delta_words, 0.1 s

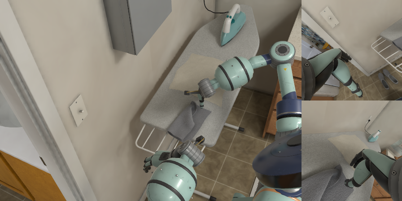R 144 1173 1052, -1 100 1, 12 -1 99, 48, tips 15 15 124, 21 78 125, 4 79 125, -13 78 121. L -35 1036 608, 0 100 0, 89 0 -46, 96, tips 15 12 123, 21 -106 124, 4 -106 125, -13 -107 122. Camera 2097, -6 74 67, 100 8 0

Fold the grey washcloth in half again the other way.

R left 3 up 6 near 7 cw 9 close 9t500503500i500496500m500495500r500495500 L right 0
